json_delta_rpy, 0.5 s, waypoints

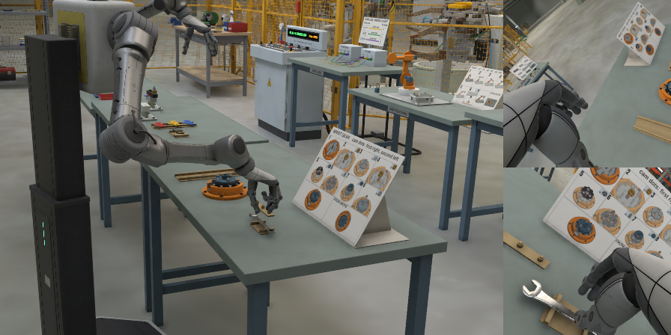R 337 -513 68, 3 -3 -100, 96 -28 3, 23, tips 15 31 134, 25 70 136, 6 70 135, -11 43 72. L 568 210 467, 0 0 -100, -64 77 0, 104, tips 9 10 133, 25 -112 135, 6 -113 135, -11 -113 131. Base. Camera -840 -1970 743, 59 76 -28, 79 -61 2

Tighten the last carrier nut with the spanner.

{"right": {"position": {"x": 0.3, "y": -3.1, "z": -0.6}, "rotation": {"roll": -0.1, "pitch": 0.0, "yaw": 0.0}, "thumb": {"thumb_x": -0.3, "thumb_y": 0.0, "thumb_z": 0.1}, "index": {"index_x": 0.0, "index_y": 0.6, "index_z": 0.0}, "middle": {"middle_x": 0.0, "middle_y": 0.2, "middle_z": 1.0}, "ring": {"ring_x": 0.0, "ring_y": 0.0, "ring_z": 0.3}}, "left": {"position": {"x": -0.1, "y": 0.3, "z": 0.0}}, "base": {"forward": -0.1, "left": -0.3, "turn_left": 0.0}}
